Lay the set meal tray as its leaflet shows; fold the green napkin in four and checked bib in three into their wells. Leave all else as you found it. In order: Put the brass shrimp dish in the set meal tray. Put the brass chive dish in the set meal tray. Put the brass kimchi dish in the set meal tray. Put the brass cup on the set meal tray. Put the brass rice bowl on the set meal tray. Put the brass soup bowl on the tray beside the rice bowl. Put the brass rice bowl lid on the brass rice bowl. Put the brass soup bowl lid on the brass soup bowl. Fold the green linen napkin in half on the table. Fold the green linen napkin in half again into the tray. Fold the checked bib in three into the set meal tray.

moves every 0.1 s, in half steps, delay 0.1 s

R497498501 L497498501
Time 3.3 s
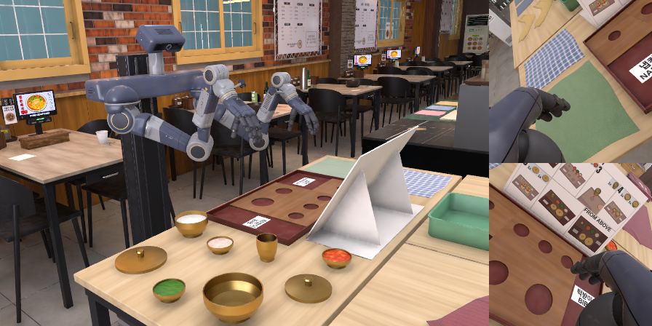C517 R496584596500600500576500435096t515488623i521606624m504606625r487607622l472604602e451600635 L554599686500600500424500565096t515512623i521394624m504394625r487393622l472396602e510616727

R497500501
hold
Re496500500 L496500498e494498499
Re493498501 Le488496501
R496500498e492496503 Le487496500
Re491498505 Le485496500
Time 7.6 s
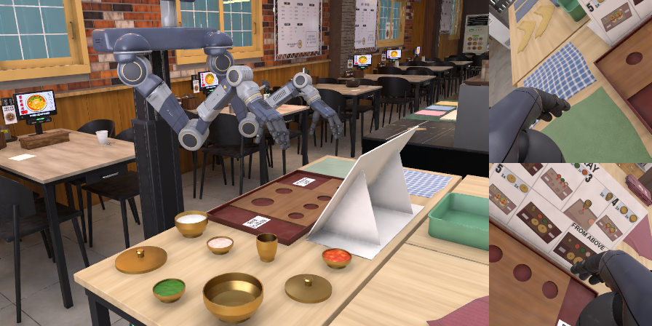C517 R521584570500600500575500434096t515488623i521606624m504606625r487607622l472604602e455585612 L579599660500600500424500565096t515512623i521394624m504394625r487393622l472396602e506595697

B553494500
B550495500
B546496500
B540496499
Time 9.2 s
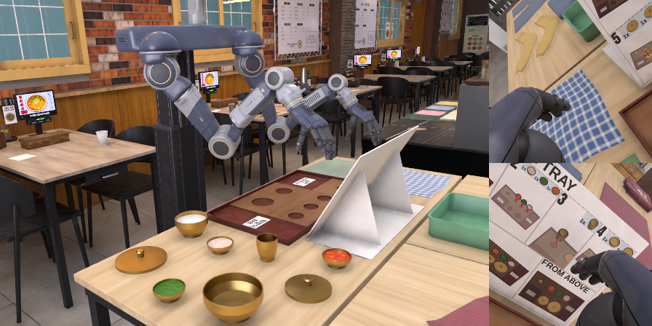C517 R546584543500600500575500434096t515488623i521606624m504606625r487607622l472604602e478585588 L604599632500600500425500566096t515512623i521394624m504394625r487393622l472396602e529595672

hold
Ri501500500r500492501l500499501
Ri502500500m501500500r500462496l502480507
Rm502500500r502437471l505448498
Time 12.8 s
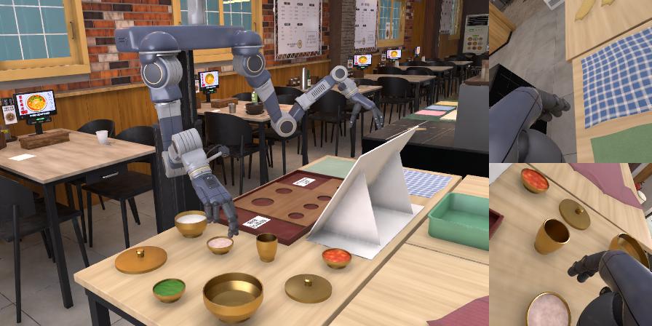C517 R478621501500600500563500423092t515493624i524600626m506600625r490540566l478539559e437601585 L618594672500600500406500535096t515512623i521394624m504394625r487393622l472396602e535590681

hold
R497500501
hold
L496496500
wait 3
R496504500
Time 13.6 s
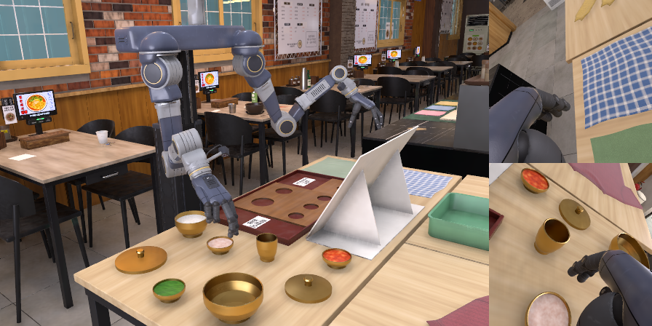C517 R478621501500600500563500423092t515493624i524600626m506600625r490540566l478539559e437601585 L618594672500600500406500535096t515512623i521394624m504394625r487393622l472396602e535590681

R496512500
R496522500
R497528501
R497530501
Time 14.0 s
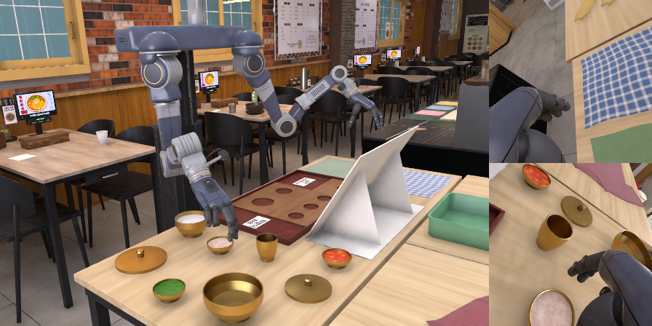C517 R477625501500600500563500423092t515493624i524600626m506600625r490540566l478539559e434601586 L618594672500600500406500535096t515512623i521394624m504394625r487393622l472396602e535590681

R497532501
R497530501
R496524500
R497518501
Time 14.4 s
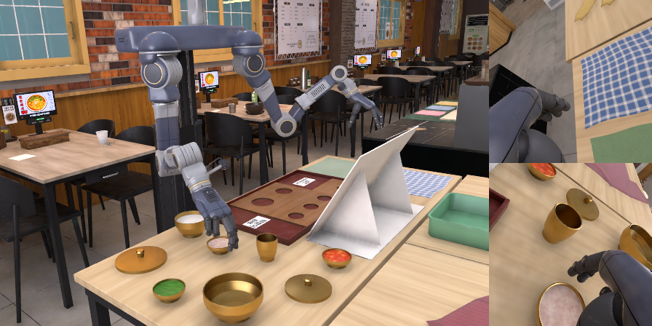C517 R477632501500600500563500423092t515493624i524600626m506600625r490540566l478539559e430601587 L618594672500600500406500535096t515512623i521394624m504394625r487393622l472396602e535590681

R498512499
R498506499
hold
hold
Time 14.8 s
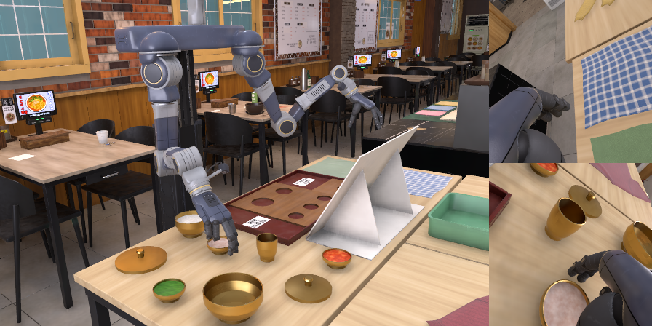C517 R477633501500600500563500423092t515493624i524600626m506600625r490540566l478539559e430601588 L618594672500600500406500535096t515512623i521394624m504394625r487393622l472396602e535590681

Rt500505500i500496500m500496500
Rt500506500m500495500
Ri500496500m500495500
Rt500505500i500496500m501495500
Rt500506500i500496500m501495500
Rt500506500i500496500m500495500
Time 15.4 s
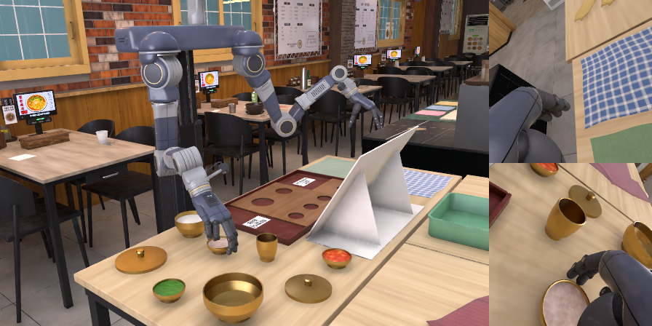C517 R477633501500600500563500423079t515500624i524594626m506594625r490540566l478539559e430601588 L618594672500600500406500535096t515512623i521394624m504394625r487393622l472396602e535590681

Rt500505500i500496500m500495500
Rt500505500i500496500m500495500
Rt499500500i500496500m500495500
Rt500499500i500496500m500499500
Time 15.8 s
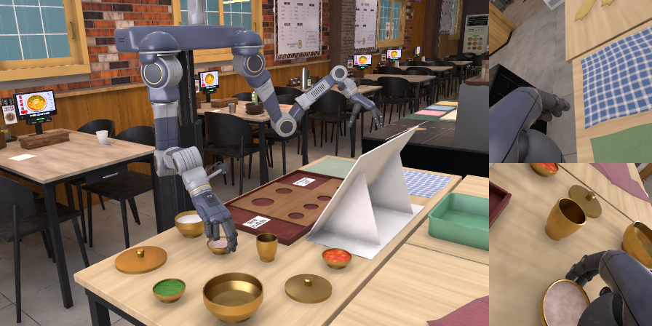C517 R477633501500600500563500423068t515505624i524588626m506588625r490540566l478539559e430601588 L618594672500600500406500535096t515512623i521394624m504394625r487393622l472396602e535590681

Ri500496500
Ri500496500m500501500
Rt500505500i500499500m500498500
Rt500513500i500496500m500494499r500500498l500501499
Rt501521499i499493500m500490499r500500497l501500497
R497498501t501525498i499488499m500488498l501501497
R497484501t502528497i499486499m500486498r500500497
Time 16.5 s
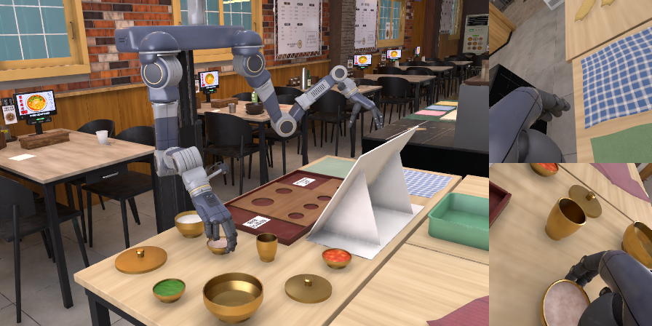C517 R477633501500600500563500423064t515507624i524586626m506587625r490540564l479539557e430601588 L618594672500600500406500535096t515512623i521394624m504394625r487393622l472396602e535590681

R500470500t502528497r500500497l501501498
R500464500t502531495i499484498m499484497l500500498
R498466499r500500497l500500498
R498480499l500500498
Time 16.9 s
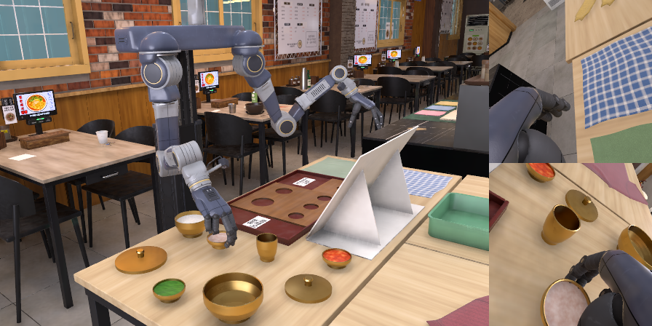C517 R477627501500600500563500423063t515508624i524585625m506586625r490540561l479540555e433601587 L618594672500600500406500535096t515512623i521394624m504394625r487393622l472396602e535590681

Ri499485499r500501497l500501498
hold
hold
R506486507r500501498l500501498
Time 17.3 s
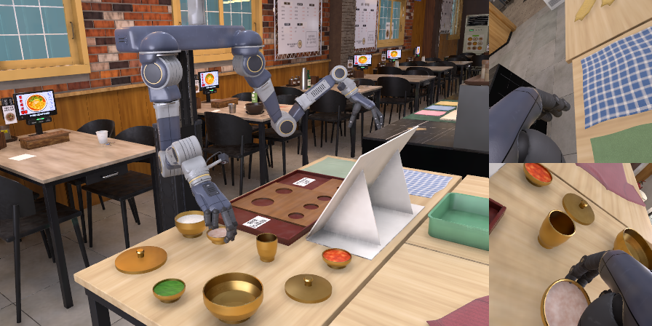C517 R477626500500600500563500423063t515508624i524585625m506586625r490541558l478541553e434601586 L618594672500600500406500535096t515512623i521394624m504394625r487393622l472396602e535590681

R516476514
R528472526
R539472535500498500500t501530496r500501499
R550480545500496500500
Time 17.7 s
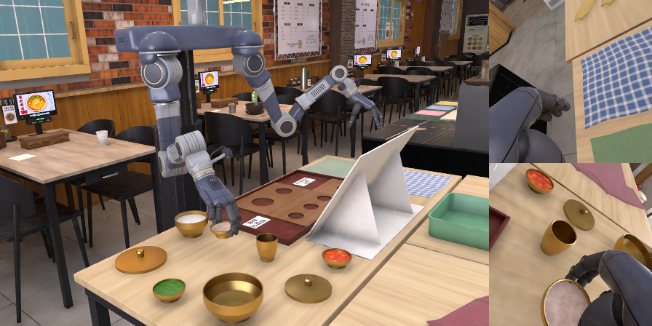C517 R482621504500600500563500423063t515508624i524585625m506586625r490542556l478542551e433601586 L618594672500600500406500535096t515512623i521394624m504394625r487393622l472396602e535590681

R556490550500494500500
R556496550501494498500
R555498547501494498500
R557500548500494500500
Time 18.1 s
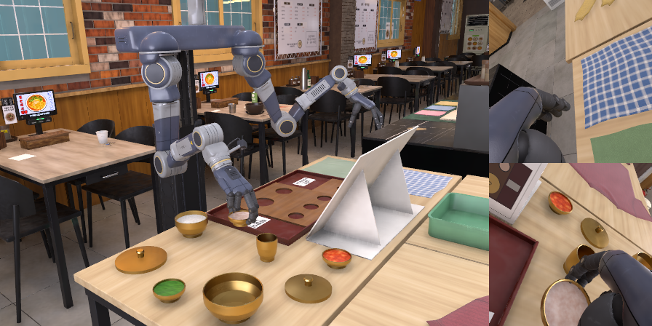C517 R494619515500600500567500425063t515508624i524585625m506586625r490542556l478542551e431601586 L618594672500600500406500535096t515512623i521394624m504394625r487393622l472396602e535590681

R557500548500494500500
R556498550500492500500
R554498549501492498500
R555498547501494498500
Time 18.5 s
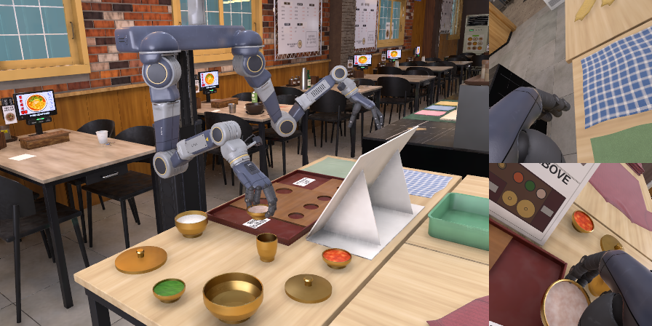C517 R507619526500600500570500429063t515508624i524585625m506586625r490542556l478542551e433601586 L618594672500600500406500535096t515512623i521394624m504394625r487393622l472396602e535590681

R557500548500494500500
R556500550500494500500
R556500550500494500500e532498508
R554502549501494498500
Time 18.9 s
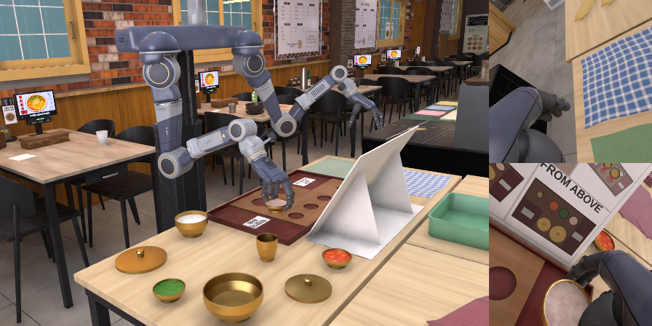C517 R520620537500600500573500432063t515508624i524585625m506586625r490542556l478542551e439601586 L618594672500600500406500535096t515512623i521394624m504394625r487393622l472396602e535590680

R553508547501494498500
R543520535
R530530525
R518530517
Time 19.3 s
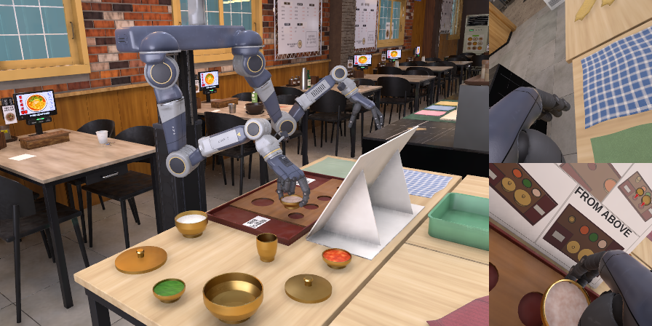C517 R531623546500600500576500435063t515508624i524585625m506586625r490542556l478542551e443600587 L618594673500600500406500535096t515512623i521394624m504394625r487393622l472396602e535590681

R511524509
R505512504
R499502502
hold
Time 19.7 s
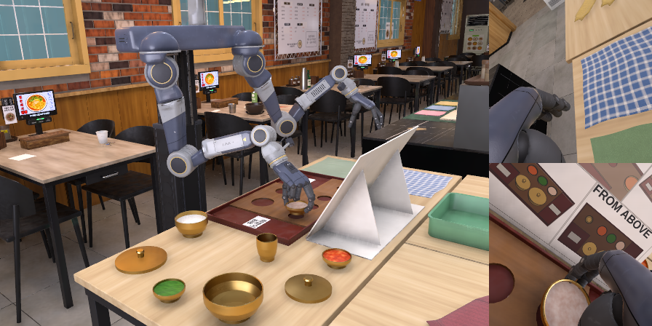C517 R534628548500600500576500435063t515508624i524585625m506586625r490542556l478542551e443600587 L618594672500600500406500535096t515512623i521394624m504394625r487393622l472396602e535590680

hold
hold
hold
R496498498
hold
R496498498
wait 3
R497502503t501530495i498484499m501485498r499501500
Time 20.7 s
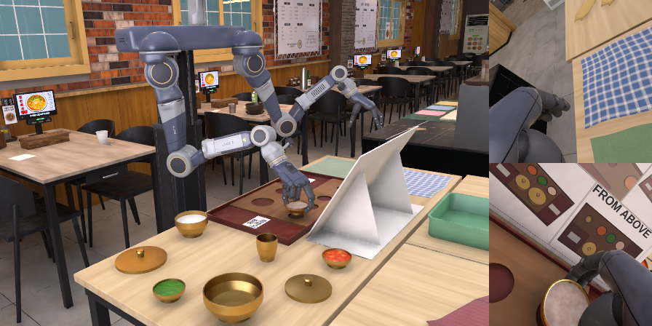C517 R534627547500600500576500435063t515508624i524585625m506586625r490542556l478542551e442600587 L618594672500600500406500535096t515512623i521394624m504394625r487393622l472396602e535590681

R496506505
R496510505
R497510503
R497508503
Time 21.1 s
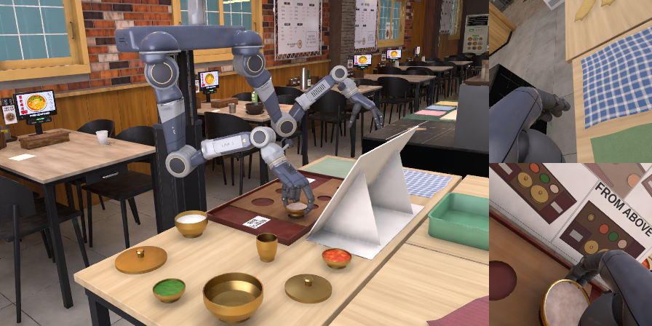C517 R533629548500600500576500435063t514508624i524585625m507586625r490543556l478542551e441601587 L618594673500600500406500535096t515512623i521394624m504394625r487393622l472396602e535590681

R497508501
R498508499
R498508499
R497508501
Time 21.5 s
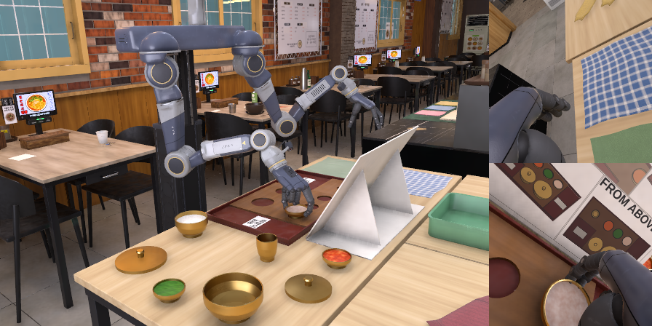C517 R533631548500600500576500435063t514508624i524584625m507586625r490543556l478542551e441601587 L618594672500600500406500535096t515512623i521394624m504394625r487393622l472396602e535590681

R497508501
hold
R498498499t503530496
hold
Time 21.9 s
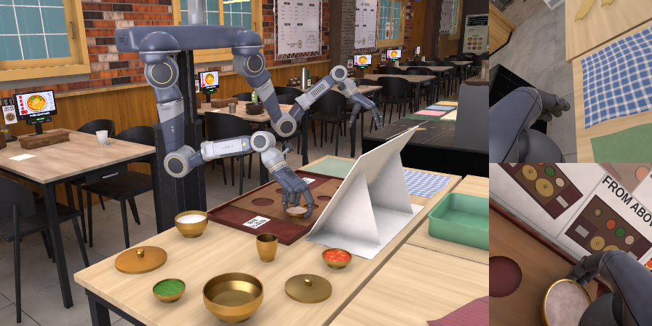C517 R533632548500600500576500435062t514508624i524585625m507586625r490543556l478542551e441601587 L618594673500600500406500535096t515512623i521394624m504394625r487393622l472396602e535590680

hold
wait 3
R496500500t503522498i498489499m500489498
Rt501506500i500497500m500497500
Rt500499500i500501500m500501500
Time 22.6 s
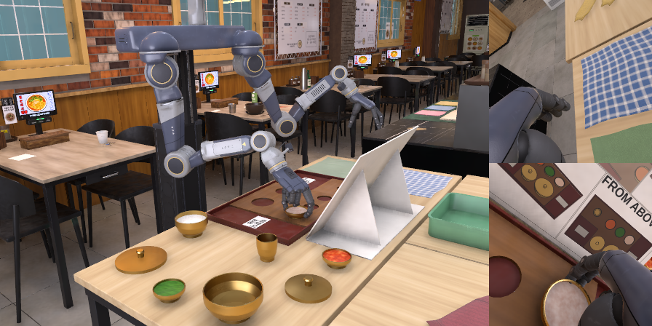C517 R533632548500600500576500435063t515507624i523585625m507586625r490543556l478542551e440601587 L618594673500600500406500535096t515512623i521394624m504394625r487393622l472396602e535590680

Rt499498500i500502500m500502500
Rt499497500i500503500m500503500
Rt500496500i500504500m500504500
Rt500489500i500512500m500512500r500500503l500499501
Rt501489500r500499504l501498505
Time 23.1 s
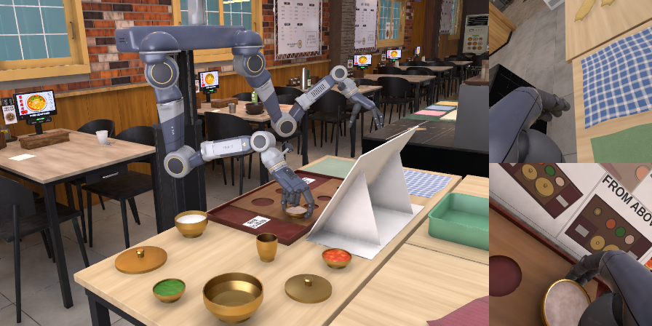C517 R533632548500600500576500435072t514503624i524589625m507590625r490543556l478542551e440601587 L618594673500600500406500535096t515512623i521394624m504394625r487393622l472396602e535590680

Ri500509500r500498507l500498504
Rl501499506
Rm499501500r500500503
Rt500501500r500500502l501500504
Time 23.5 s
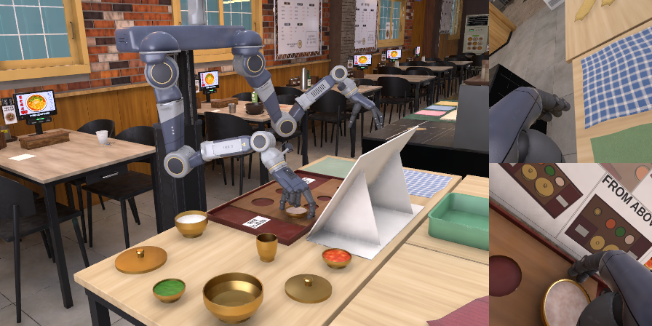C517 R533632548500600500576500435093t515493624i524601626m507600625r490541563l478539557e440601587 L618594672500600500406500535096t515512623i521394624m504394625r487393622l472396602e535590680

Rr500500502
hold
Rr500499501
R498494499
R498478499r500499501
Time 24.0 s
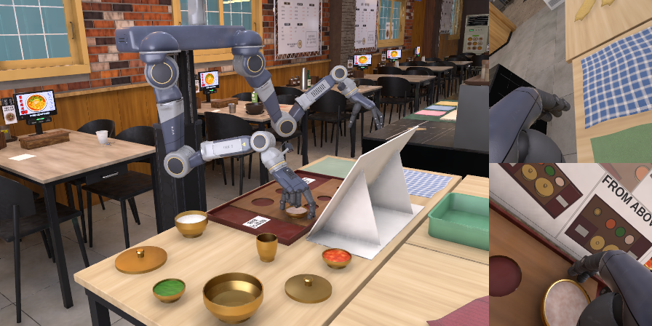C517 R533632548500600500576500435092t515494624i524601626m506600625r490540566l479539559e440601587 L618594672500600500406500535096t515512623i521394624m504394625r487393622l472396602e535590680

R495458497
R488440492
R478432481500502500500
R458438463500506500500
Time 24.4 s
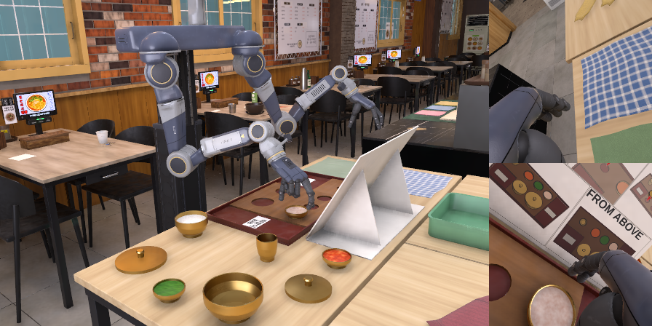C517 R531620546501600500575500434092t515494624i524601626m506600625r490540566l479539560e443600587 L618594673500600500406500535096t515512623i521394624m504394625r487393622l472396602e535590681

R440450448500508500500
R431460440500510500500
R430470437502510501500
R432484432501510503500
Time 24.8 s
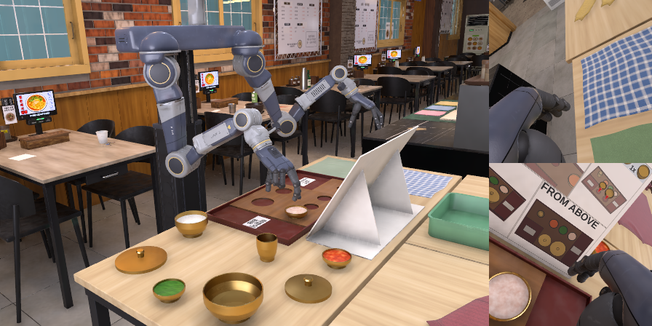C517 R517611534501600500570500429092t515494624i524601626m506600625r490540566l479539560e442600586 L618594672500600500406500535096t515512623i521394624m504394625r487393622l472396602e535590680

R434498428499510502500
R434502423500510500500
R433502421500512500500
R435500422498512499500
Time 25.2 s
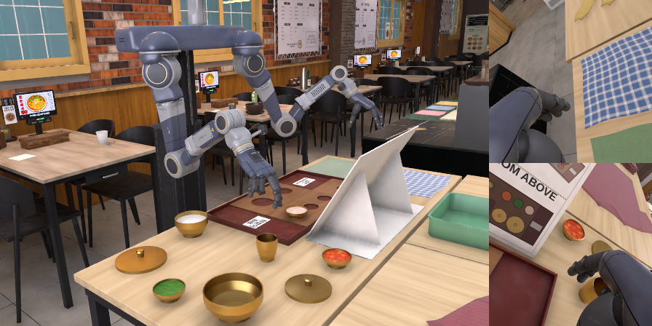C517 R503611517500600501564501424092t515494624i524601626m506600625r490540566l479539560e442600584 L618594672500600500406500535096t515512623i521394624m504394625r487393622l472396602e535590681

R437498422498512499500
R435498422500512500500e538492484
R432498423500510500500
R434498423500510500500
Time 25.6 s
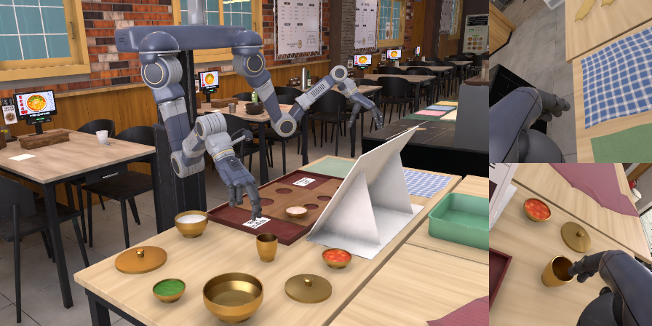C517 R490611500500600501558500419092t515494624i524601626m506600625r490540566l479539560e449599581 L618594673500600500406500535096t515512623i521394624m504394625r487393622l472396602e535590681

R434498423500512500500
R432500423497512501500
R432500423497512501500
R432498423500512500500
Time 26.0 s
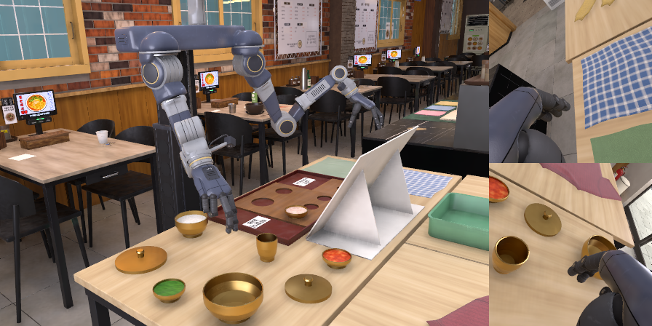C517 R475611483500600500551500414092t515494624i524601626m506600625r490540566l479539560e457596571 L618594672500600500406500535096t515512623i521394624m504394625r487393622l472396602e535590680

R435498422500510500500
R437498422497510501500
R438502425497512501500
R443518428500510500500e507472442
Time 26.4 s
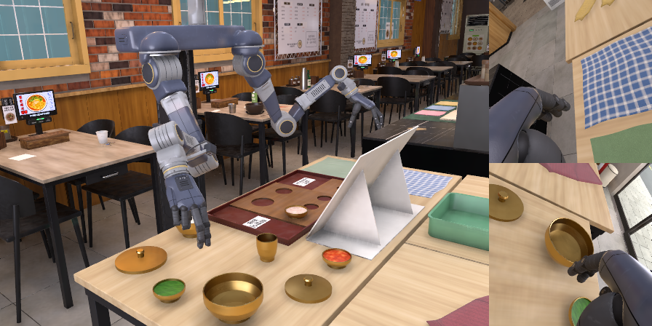C517 R462611466500600501543501410092t515494624i524601626m506600625r490540566l479539560e460590556 L618594672500600500406500535096t515512623i521394624m504394625r487393622l472396602e535590681

R449534428500506500500e499474445
R457548430e488478448
R462552439e484482458
R478532466
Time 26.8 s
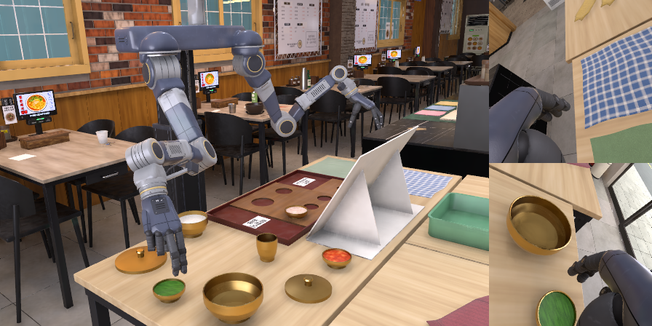C517 R452620451500600502541501409092t515494624i524601626m506600625r490540566l479539560e459584544 L618594672500600500406500535096t515512623i521394624m504394625r487393622l472396602e535590681

hold
R502498501
hold
hold
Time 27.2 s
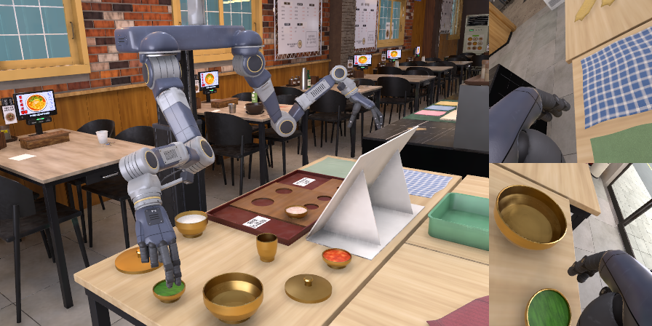C517 R451621449500600501541501409092t515494624i524601626m506600625r490540566l479539560e458584543 L618594672500600500406500535096t515512623i521394624m504394625r487393622l472396602e535590681

hold
hold
R499500502
hold
R499500502
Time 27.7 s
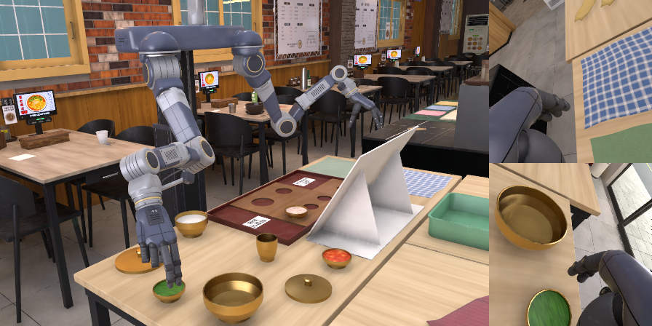C517 R452622449500600501541501409092t515494624i524601626m506600625r490540566l479539560e458584543 L618594672500600500406500535096t515512623i521394624m504394625r487393622l472396602e535590681

hold
hold
R499514502
R499528502
R497534501
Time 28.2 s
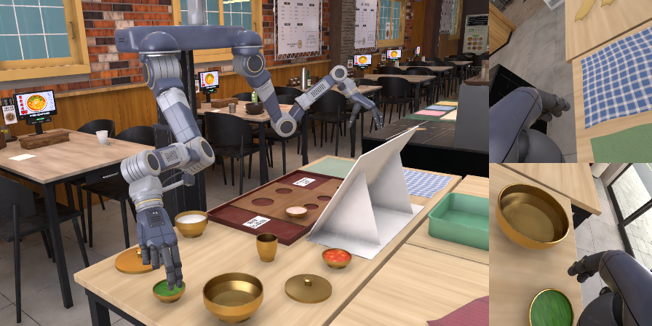C517 R452625449500600501541501409092t515494624i524601626m506600625r490540566l479539560e458585544 L618594672500600500406500535096t515512623i521394624m504394625r487393622l472396602e535590681

R497534501
R499530502
R501524503
R502516501
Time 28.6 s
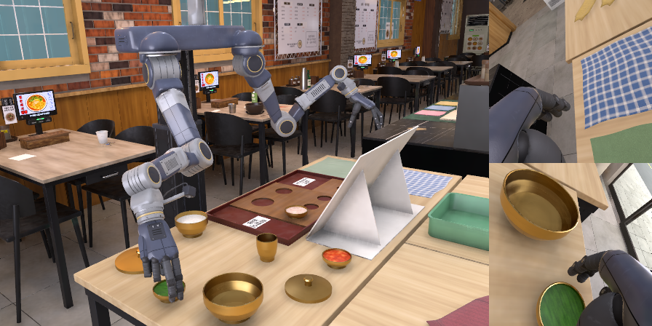C517 R452631449500600501541501409092t515494624i524601626m506600625r490540566l479539560e457586545 L618594672500600500406500535096t515512623i521394624m504394625r487393622l472396602e535590681

R500512500
hold
hold
hold
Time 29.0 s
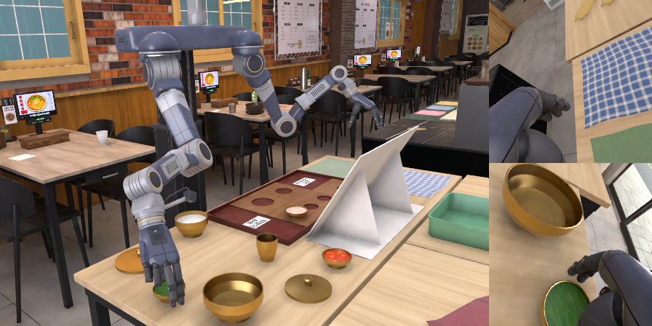C517 R452633449500600501541501409092t515494624i524601626m506600625r490540566l479539560e456586545 L618594672500600500406500535096t515512623i521394624m504394625r487393622l472396602e535590681

hold
R500500500t500505500i500496500m500496500
Rt500506500m500495500
Ri500496500
Rt500505500i500496500m500495500
Rt500506500i500496500m500495500
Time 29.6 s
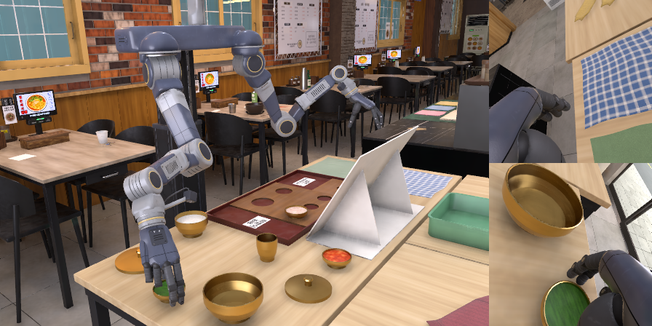C517 R452633449500600501541501409080t515500624i524595626m506595625r490540566l479539560e456586545 L618594672500600500406500535096t515512623i521394624m504394625r487393622l472396602e535590681

Rt500506500i500496500m500495500
Rt500506500i500496500m500495500
Rt500505500i500496500m500495500
Rt500505500i500496500m500495500
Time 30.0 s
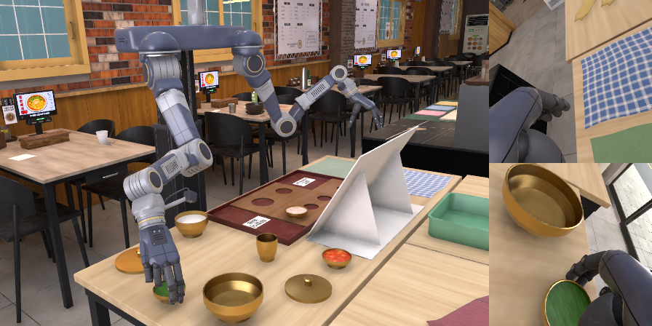C517 R452633449500600501541501409068t516506624i524589626m506589625r490540566l479539560e456586545 L618594672500600500406500535096t515512623i521394624m504394625r487393622l472396602e535590681

Rt499500500i500496500m501500500
R499496502i500496500
R499482502i500501500m500501500
R498464504t501509500i500499500m500496499r500500499l500500499
R502446510t501518499i499495500m499491499r500500497l500500497
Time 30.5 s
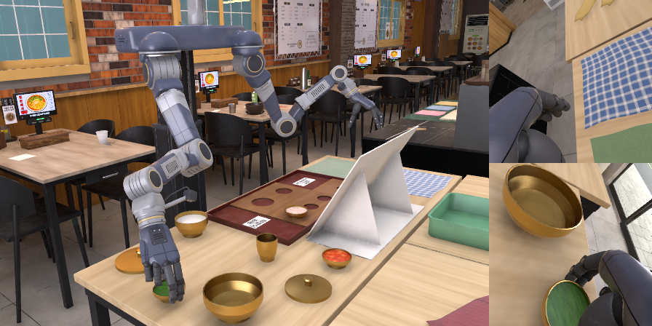C517 R452631449500600501541501409068t515505624i524587626m506590626r490540566l479539560e457586545 L618594672500600500406500535096t515512623i521394624m504394625r487393622l472396602e535590681

R507440523500496500500t501522498i499490500m500489499l501500497
R516450547500492500500t501519497i499488499m500489499r500500497
R526466569500490500500t499500501i500496500m500496501r500500502l500500502
R532474579500490500500t499497502i501495500m500496501e506526558
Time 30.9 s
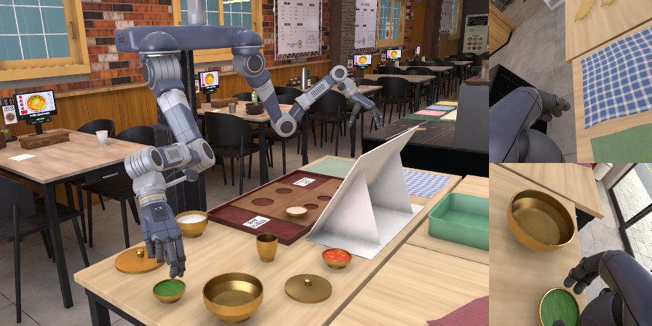C517 R455620456500600500544500410034t516528622i523577625m506577624r490540563l479540557e458589552 L618594672500600500406500535096t515512623i521394624m504394625r487393622l472396602e535590681

R538478579500490500500t499496502i501496500m500497501
R547488574501488498500t500502500m500495500
R550498569503488499500t500504500i500495500m500495500
R552502568503490499500t500504500i500496500m500495500
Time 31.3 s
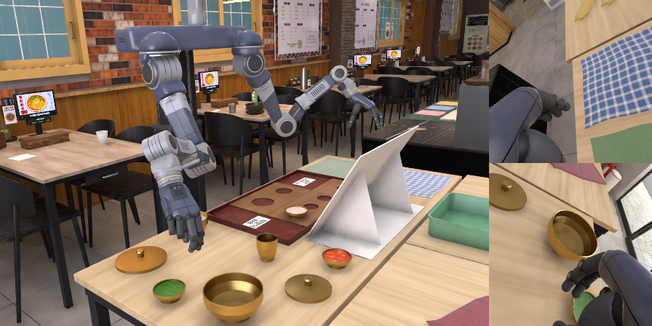C517 R464616473500600499552499414033t515525624i524573625m506573625r490540566l478539559e457595565 L618594672500600500406500535096t515512623i521394624m504394625r487393622l472396602e535590681

R554502569503490499500t500503500i500496500m500495500
R555498567500488500500t500504500i500495500m500495500
R558496566500488500500t500504500i500495500m500495500
R558498566503490499500i500495500m500495500
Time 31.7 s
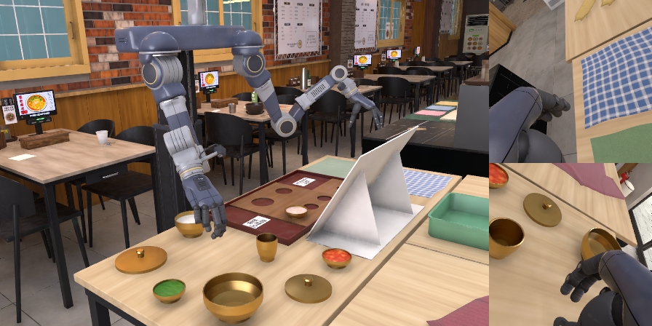C517 R477616488500600499558500419023t515529624i524567625m506567625r490540566l478540559e450599576 L618594672500600500406500535096t515512623i521394624m504394625r487393622l472396602e535590681

R556500565503490499500t500504500i500495500m500495500
R556498565500490500500t500504500i500495500m500495500
R558496566500490500500t500504500i500495500m500495500
R559496569501488498500t500504500i500495500m500495500
